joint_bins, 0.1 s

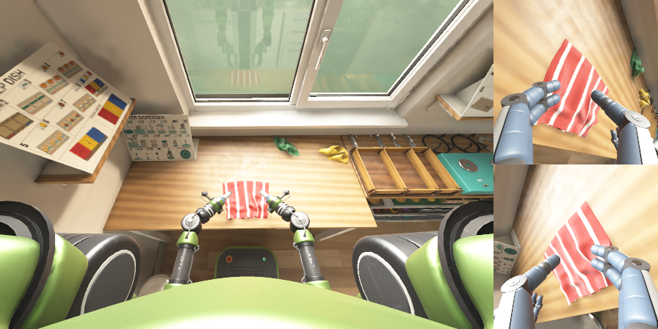R joints -4 -31 112 -98 38 -106, 408 -97 897, 58 29 -76, -43 -69 -59, 46, tips 0 -32 146, 12 31 147, -12 30 147. L joints -1 -32 112 -96 40 -109, 404 108 897, 59 -27 -76, 42 -69 58, 46, tips 0 32 146, 12 -31 146, -12 -31 147. Torso joints 717. Base. Head 0 58. Camera 99 0 1708, 53 0 -85, 0 -100 0

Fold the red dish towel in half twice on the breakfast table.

120 129 126 143 111 119 93 128 128 128 128 128 128 128 128 128 118 129 127 141 109 121 92 128 128 128 128 128 128 128 128 128 128 128 128 128 128 128
